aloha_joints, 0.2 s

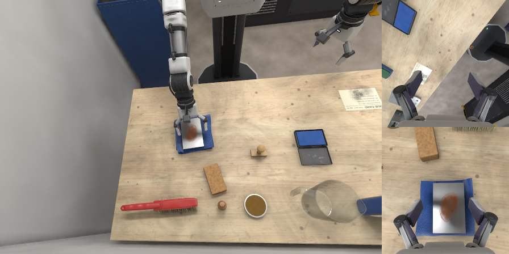R joints 120 -1 69 11 -21 164, 786 -222 75, 50 7 -86, 13 -99 0, 96. L joints 148 3 86 -3 -62 -60, 590 270 239, -1 0 -100, -87 -50 1, 96. Torso joints 669. Camera 1112 -129 804, -43 -12 -90, 0 99 -13
[2.576, 0.049, 1.501, -0.048, -1.076, -1.049, 1.00, 2.087, -0.022, 1.201, 0.195, -0.360, 2.865, 1.00, 0.669]

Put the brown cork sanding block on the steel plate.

[2.575, 0.049, 1.499, -0.047, -1.078, -1.049, 1.00, 2.026, -0.039, 1.083, 0.315, -0.322, 2.738, 1.00, 0.669]
